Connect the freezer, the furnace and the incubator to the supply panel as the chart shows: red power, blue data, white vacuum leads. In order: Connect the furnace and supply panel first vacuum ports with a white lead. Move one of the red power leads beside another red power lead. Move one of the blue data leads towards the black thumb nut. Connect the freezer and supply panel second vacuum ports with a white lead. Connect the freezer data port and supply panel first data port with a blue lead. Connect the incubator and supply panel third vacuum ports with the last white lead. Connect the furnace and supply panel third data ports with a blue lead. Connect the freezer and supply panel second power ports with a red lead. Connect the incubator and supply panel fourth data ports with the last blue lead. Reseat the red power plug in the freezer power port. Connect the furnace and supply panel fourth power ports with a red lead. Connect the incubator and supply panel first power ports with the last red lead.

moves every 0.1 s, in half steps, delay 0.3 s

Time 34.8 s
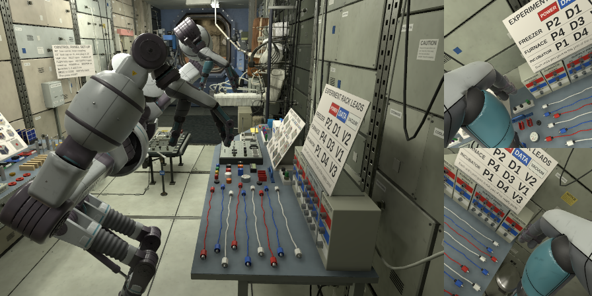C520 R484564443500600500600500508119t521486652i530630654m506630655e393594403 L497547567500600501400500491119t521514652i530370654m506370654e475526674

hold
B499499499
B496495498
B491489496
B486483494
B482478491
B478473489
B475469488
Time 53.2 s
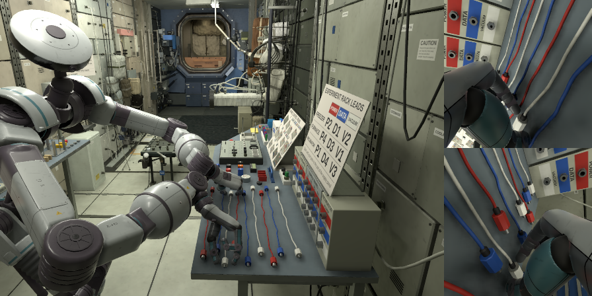C520 R502662447496577436600499493016t521533653i522585655m509555593e418610385 L510663560505576564400500509017t521468653i523415655m508446593e438610634

Rt500505500i501491499 Lt500496500i501506500
Rt500505500i502488499 Lt500496500i501507500
Rt500499500i502488499 Lt500496500i501508499
Lt500496500i501510499
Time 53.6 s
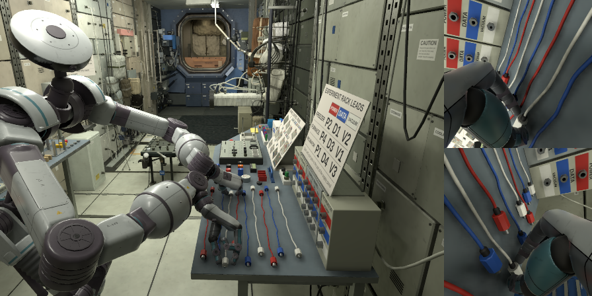C520 R502662447496576435600499493009t521539654i523582657m509555593e418610385 L510663560506576565400500510011t521463653i523417655m508446593e438610634

Rt501505498i502491497m500500499 Lt500501500i502511499
Rt501512497i502487496m500500496
R498506501t502517495i503483494 Li502512499
Ri503482494m500500496 Li502514498
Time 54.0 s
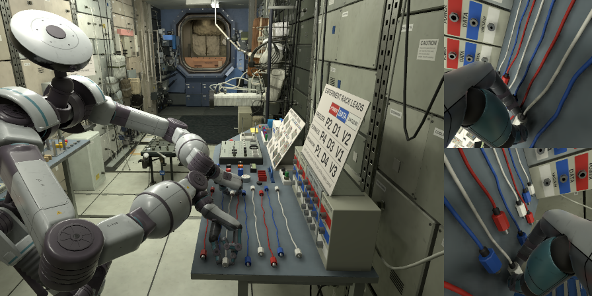C520 R502661447496576435600499494006t521539654i523577657m509555593e418610385 L510663559506576564400500510006t521459653i523419656m508446593e439610633

R499492503t502521493i504475491m500500496e503490497 L496494501i502515498
R497468505t502524491i505471488m500500496e507482496 L497470499i502516497
R505442517500492500500t502525491i505471488m500500496e514474498 L504444494499506503500t501490498i502513496m500500499
R517428534500482500500m500500496e520470502 L513426489499518503500t502479494i503517494m500501496
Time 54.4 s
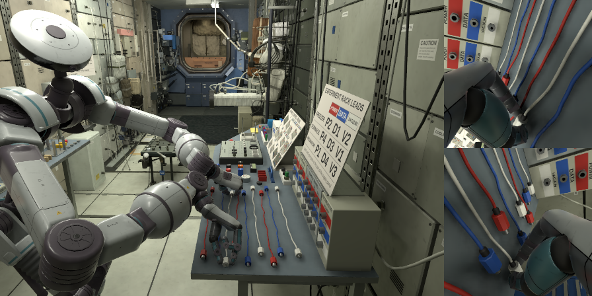C520 R502662447496576435600499493003t522543653i523577656m509555589e418610385 L510663559506576565400500510006t521461653i523423657m508446593e439610633

R528434550500470500500t503519494i504478493m500500496e523470505 L522434489501528502500t503476493i503516494
R535450558501464502500t502512497i502486496m500500496e521474508 L528450489500534500500t502481495i502514495m500500496
R536472560501462502500t503515496i503484495m500500496e517480507 L529470493500536500500t503480494i503519493m500500496
R537480557500460500500t502518494i503481493m500501497e514482506 L532478494498538501500t503479493i504522492m500500496
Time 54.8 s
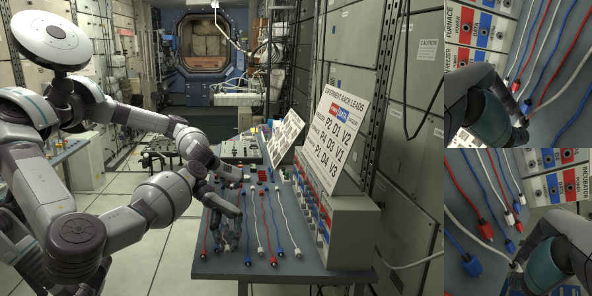C520 R504650451502576435600499502003t521542653i524575655m509555584e420605385 L512652558510576564402499517005t521463654i524429656m508446591e440606635

R537482557502460499500t503521493i504478492e511484503 L532482494498538501500t503476493i504525491m500500496
R537484557502460499500t503524492i504476491e509488501 L530484495498538501500t503474491i504527489m500500496
R541484556502460499500t504526491i505474490e509484503 L530484495497540499500t504472490i505530488m500500496
R541488556502458499500t504527490i505473489e509484503 L532486496497540499500m500500496
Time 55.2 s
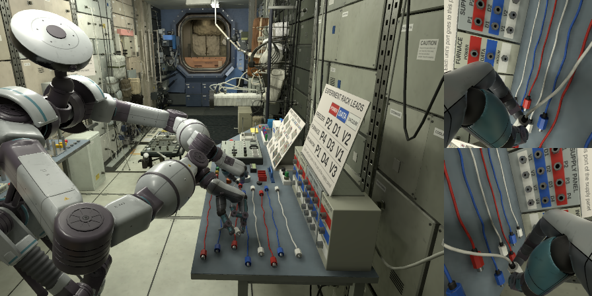C520 R512644464518576437596500528004t521541653i524575656m509556579e424601387 L518645556525576559409498541004t521461653i525428656m508446586e439599640

R541488556502458499500i504473489 L534488495498540501500t508474491i493528487
R543490556502460499500 L536490495498538501500t511475492m500499498
R544492553502460499500 L538492494498538501500t511474491i504530488m500498498
R547496554502458499500t507526491 L541496497498540501500
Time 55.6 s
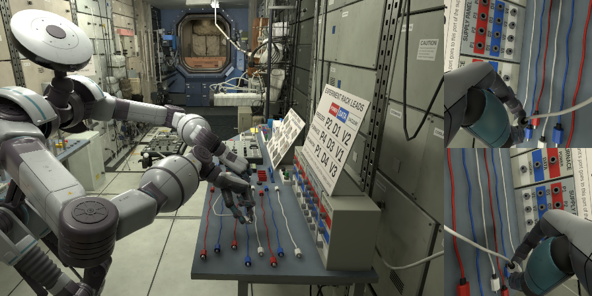C520 R521641476535576445584500554002t521542653i530574656m509556579e427598388 L525642554540576550423498564002t516459652i527428657m508446581e435594647

R549500554502458499500 L543500497498540501500e493474517
R553504554503460501500e520482517 L543504497497540499500e496474514
R557508553503460501500e523480520 L547508496498540501500
R561512552502458499500e527480525 L551512496498540501500
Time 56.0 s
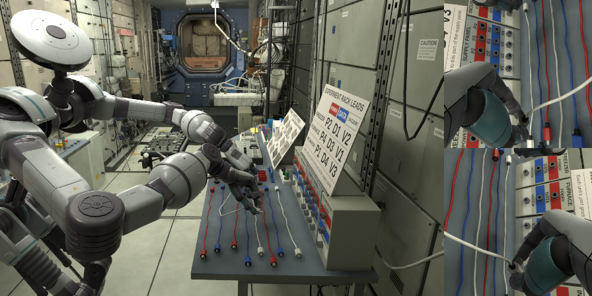C520 R530639487549576456566501575003t520542653i525575656m509556579e430595391 L533641553551577538443498582004t522461653i526428657m508444579e433590651

R563520553502458499500e529482531 L556518497498538501500
R569526551502460499500e534480540 L558526496498538501500
R570528549503460501500t507527491i503474490 L562526497498538501500
R567528546503462501500 L560528498498536501500
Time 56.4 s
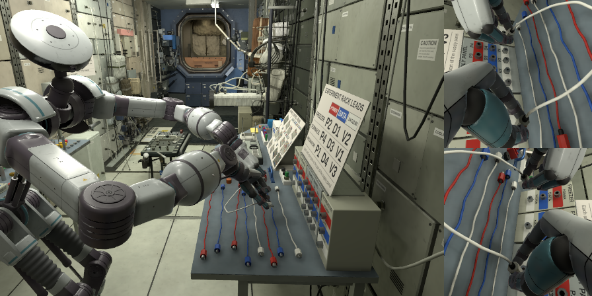C520 R542641499559576471543501590003t520542653i525574655m509556579e436592396 L543642551560577523467498594004t522461653i526428657m508444579e434585652

R565526538504466499500 L558528498498532501500
R562526529504472499500 L556526497498526501500
R555524516502480499500 L549524497497520499500
R544520507500486500500 L539520498497514499500t507473490i503529488
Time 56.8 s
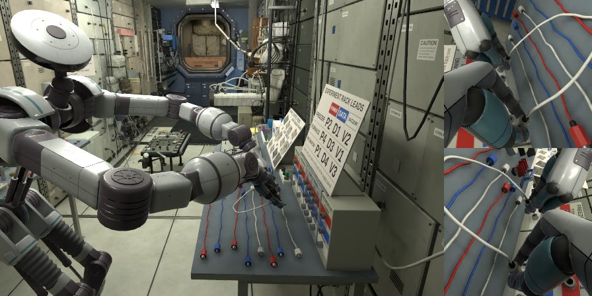C520 R555646510564576488518501598003t523542654i524575655m509556579e443587405 L555648550563577507491498600004t522461653i526428657m508444579e439580647

R530514501500492500500 L527516500499508498500
R514508498e504504511 L515506500t506474491i503527489
Rt503525491i504475491 Lt504481494i503520493
Rt502518494i503482494m500500499 Lt502486496i501514495m500500499
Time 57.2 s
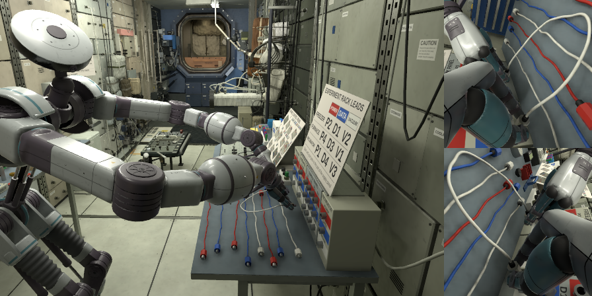C520 R566651513565576497504501600003t523542654i524575656m509556579e448587415 L565652548563577497505500600005t523461653i524428656m508444579e444587640

Rt502513496i502487496 Lt502485496i498516495
Rt501513496 Li502515495
hold
R508498499500498500500t501514496
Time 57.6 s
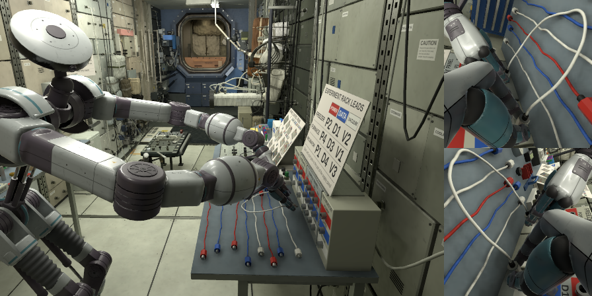C520 R567651513565576497504500600004t523541654i524575656m509556578e449587416 L566652548564577497505500600005t525461653i524427656m508444578e444588638

R515498500500496500500
R517498501500496500500
R515500500
R512500498
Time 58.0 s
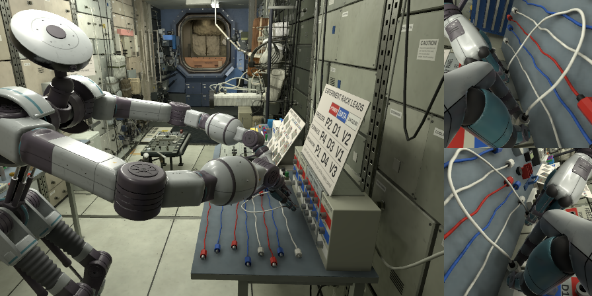C520 R568651513565576498503500600004t523541654i524575656m509556578e449588416 L566652548564577497505500600005t525461653i524427656m508444578e444588638

R510500499 Lt501485496m500500501
R510500499
R512500498
Rt500515495i502486496m500500501
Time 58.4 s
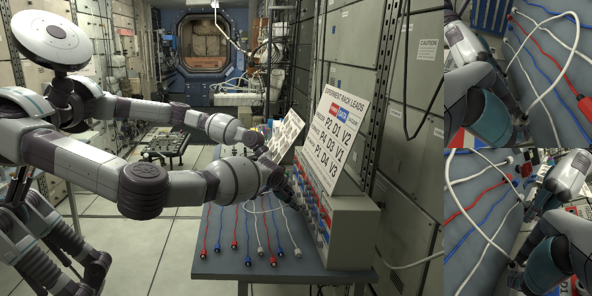C520 R570651513565576499502500600004t523541654i524575656m509556578e450589419 L566653548564577497505500600005t525461653i524427656m508444578e444588638

Rt500518494i503483495
Rt500520493i503480493
Rt501522492i504477492 Lt500485496
R504502499t501524491i504475490
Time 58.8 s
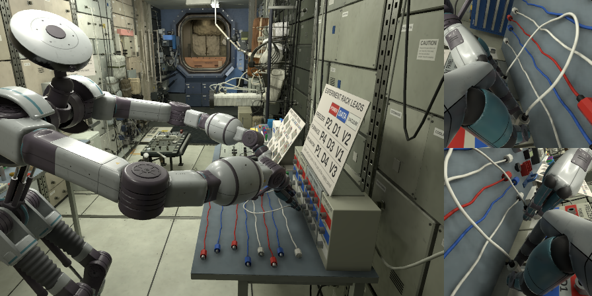C520 R572651513565576499502500600004t524541653i524575656m509556578e450590420 L565652548564577497505500600005t525461653i524427656m508444579e444588638

Rt502529489i506470488
R511504494t502532487i506467486
R518504492t502533487
R524506490t502533486
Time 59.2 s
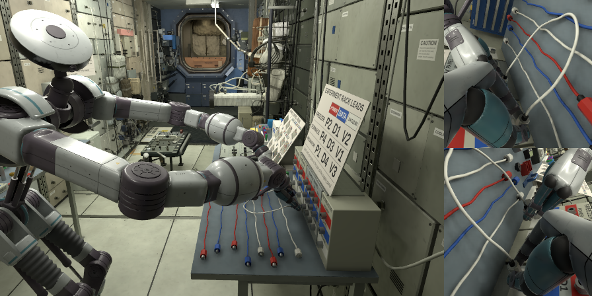C520 R572651513565576499502500600003t524542653i524575656m509556579e450590420 L566652548564577497505500600005t524461653i524427656m508444579e444588638

R526508490500500500500t501532487i506466486
R522510491i505466485
hold
R511506496e503494501
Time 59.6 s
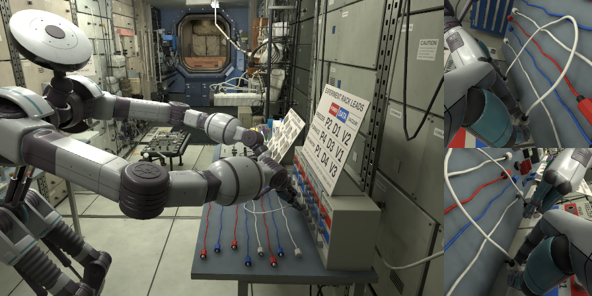C520 R573651512565576499501500600002t524543653i525575656m509556579e450590422 L565652549564577497505500600005t524461653i524427656m508444579e444588638

R504502499e500490494
R498500501e499490492
R494500502e498494492
Lt500485496
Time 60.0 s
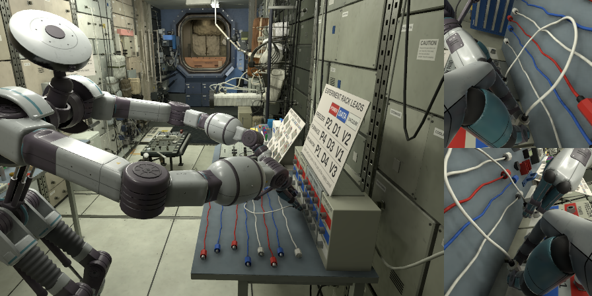C520 R573651512564576499501500600002t524543653i525575656m509556579e451590422 L565652548564577497505500600005t524461653i524427656m508444579e444588638

R496498501t502529488i505468486
Rt503530488i506467486
Rt503532487i506465485
hold
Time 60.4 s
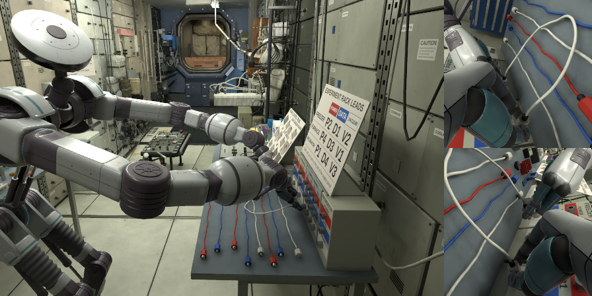C520 R573651512565576499501500600003t523543653i524575656m509556579e451589421 L566653548564577497505500600005t523461653i524427656m508444579e444588638

R498498501t502517495i503482494
Rt500499500i500499500
R500498500i500501500
hold
Rt500500499i500501499
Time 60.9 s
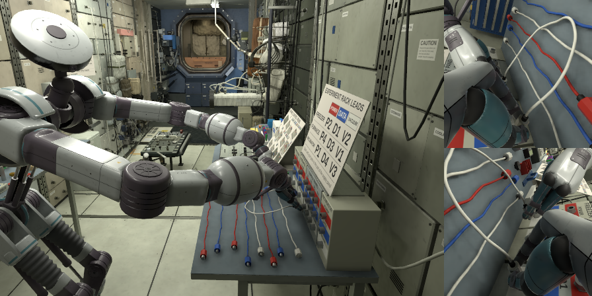C520 R573651512565576499501500600003t522542653i524575656m509556579e451589421 L566653548564577497505500600005t522461653i524427656m508444579e444588638

hold
R492488501t500496499i499504499m500500501
R475470502t500492500i499508499m500501504
R460454487t499489500i499509499m500499508 L501500489
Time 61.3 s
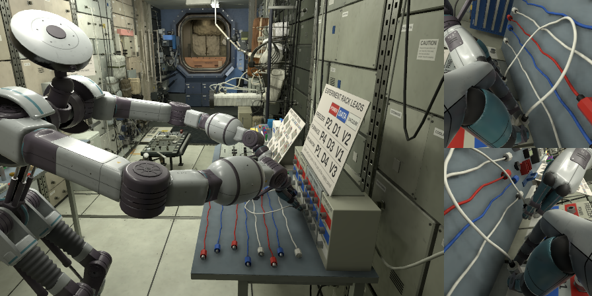C520 R573651512565576499501500600007t522540653i523578656m509556579e451589421 L566653548564577497505500600005t522461653i524427656m508444579e444588638

R450452461t499494501i499505500m500496507 L503498470501498502500e517490480
R455460437i500501500m500498508 L508498453e524490469
R463474424m499501504e464482426 L511498448501498502500e525488467
R473490429t500501500m499502505e466492439 L509502455501498502500
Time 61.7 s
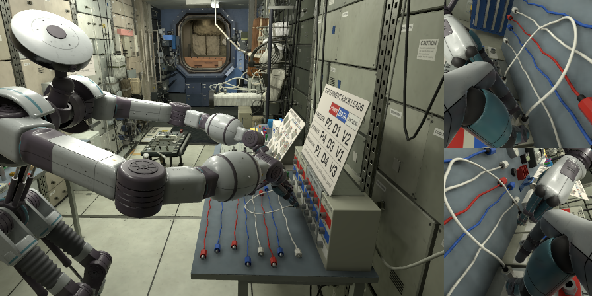C520 R568645511565576499502500600019t522531653i522586654m509555584e449586416 L566653547564577497505500600005t522461653i524427656m508444579e444588638

R482494443m500500503e473494454 L506500467
R487494466m500500502 L504498480500498500500
R493496485m500500501
L502498499
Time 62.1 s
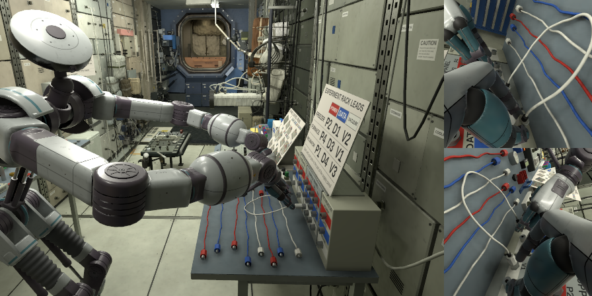C520 R561640497565576499502500600019t521531653i523586655m508555591e442582401 L568653538562578498504499600005t522461653i524427656m508444579e449586631

Rm500500501
hold
hold
hold
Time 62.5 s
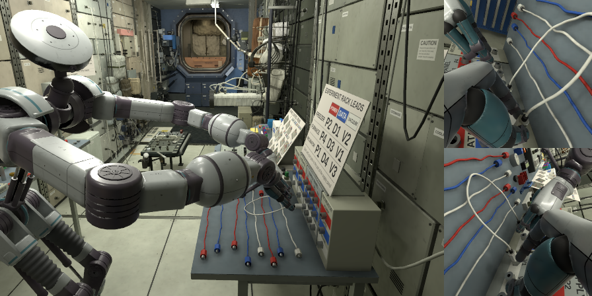C520 R559639494565576499501500600019t521531653i523586655m508554592e440581398 L568652536563578499503499600005t522461653i524427656m508444579e450586630

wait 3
L506500498
L510500499500498500500
L512500498
L512500498
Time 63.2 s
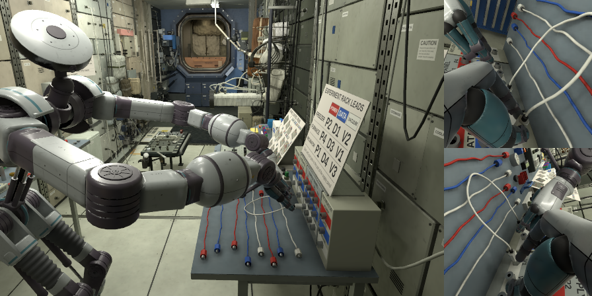C520 R559639494565576499501500600019t521531653i523586655m508554593e440581398 L568652536563578499503499600005t522461653i524427656m508444579e450586630

L512500498
L511500501
L511502503
L511504503t501483495
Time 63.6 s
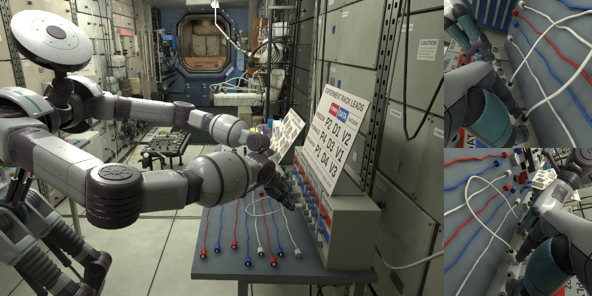C520 R559639494565576499501500600019t521531653i523586655m508554593e440581398 L570653536563578499502499600005t522461653i524427656m508444579e451586628

Lt501480494i503518494
Lt501478493i503521493
Lt502476492i504524492
Lt502473490i504526490
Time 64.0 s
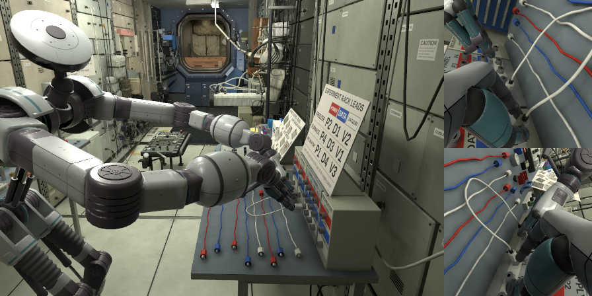C520 R559639494565576499501500600019t521531653i523586655m508554593e440581398 L572653536563578499502500600005t523461653i524427656m508444579e452587626

Lt502471489i504529488
Lt503469488i504532487
L511504503500498500500t503466486i504535484
L517506501i501535484
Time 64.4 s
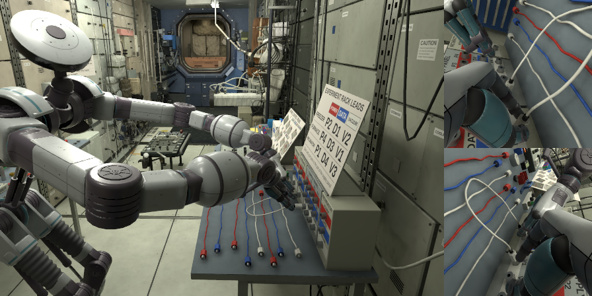C520 R559639494565576499501500600019t521531653i523586655m508554593e440581398 L572653536563578499502500600004t523460653i526427657m508444579e452587626

L525506505500496500500t505467487
L527508506
L521508506t503469488i506538482
hold
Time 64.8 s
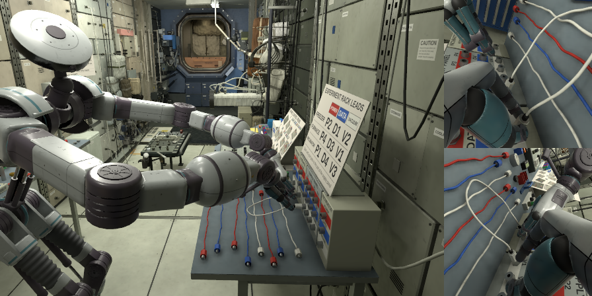C520 R559639494565576499501500600019t521531653i523586655m508554593e440581398 L573653536563578499502500600003t522459653i525427657m508444579e452588625

L514506504
L504502501
L500500500
L496500499
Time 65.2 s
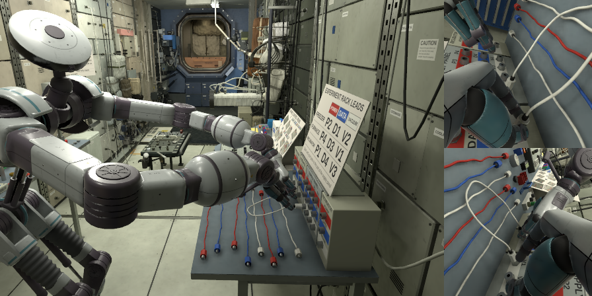C520 R559638494565576499501500600019t521531653i523586655m508554593e440581398 L574652536562578500501500600004t522460653i526427657m508444579e453588624

L496498499
Lt504470489i505536484
hold
Lt505468487i506538482
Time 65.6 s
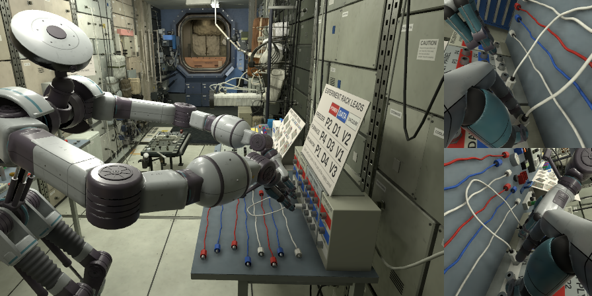C520 R559639494565576499501500600019t521531653i523586655m508554593e440581398 L573652536562578500500500600004t521460653i525428657m508444579e452587625

hold
Lt502481494i503522492
L500498500t501498500i501502500
Lt500501500i500499500
hold
Lt500500499i500500499
Lt500501500i500500499
R499500498 L492490501t500504500i500496500
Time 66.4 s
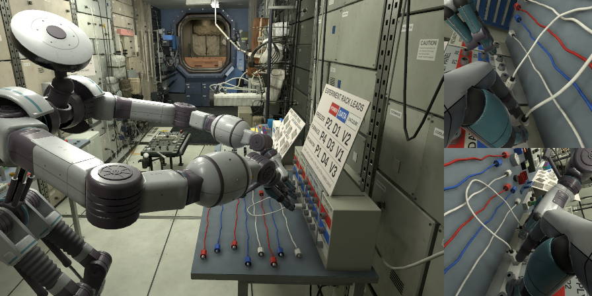C520 R559639494565576499501500600019t521531653i523586655m508554593e440581398 L573652536562578500500500600007t521462653i525426657m508444579e452587625

R496498495 L477470499t501507500i499491499m500502504e493472523
R486488483 L460456506t501509500i498489498m500504507e484460543
R467472462500504500500 L445452520m500500507e473456559
R452468442500510500500 L438466530501494502500t500503500i499496499m500500508e468464563
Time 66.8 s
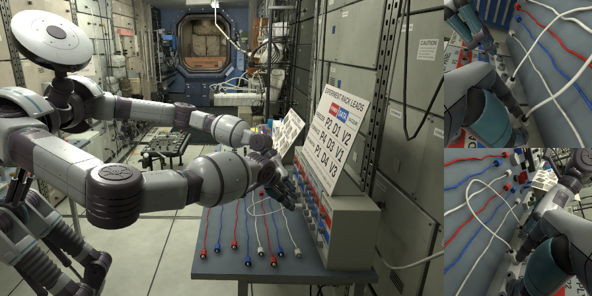C520 R559639494565576499501500600019t521531653i523586655m508554593e440581398 L573652536563578500500500600009t521464653i524425656m508444579e452587626

R450470430500520500500 L446478536500482500500t500499500m500500504
R455488431501530502500 L457498535501472502500t500498500i500501500m500500503
R468500441500536500500 L467508529501468502500t500497500m500500503
R478514452500540500500 L476506522501464502500
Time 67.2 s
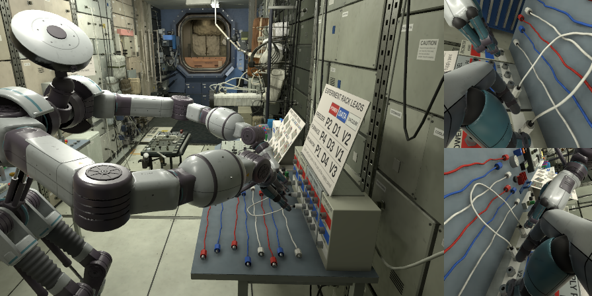C520 R554635487565576497505500600019t521531653i523586655m508554593e435578390 L563644539563578502498499600022t521472653i523414654m509446586e448578636

R485520459500540500500 L481506521500462500500m500500503
R489518459500542500500 L483504520500460500500m500499502e490522507
R490520461500542500500 L483504518500462500500
R491520465500542500500 L483504514499462498500
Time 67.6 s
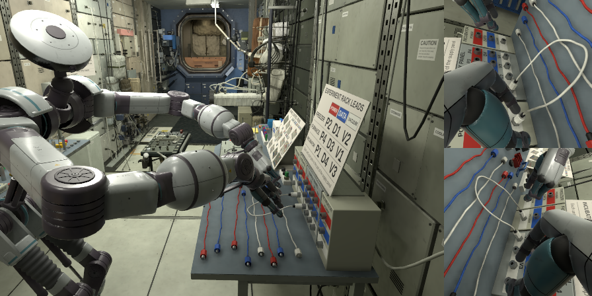C520 R547634474562576482527500596019t521531653i523586655m508554593e427576381 L556644546561578515477499597019t522469653i523415654m509446591e443576643

R493522466500540500500 L485506513502460499500
R495522470498540501500 L488506514502460499500
R495524470498540501500 L488506514502460499500
R495520470497542499500 L488508514502460499500e512514479
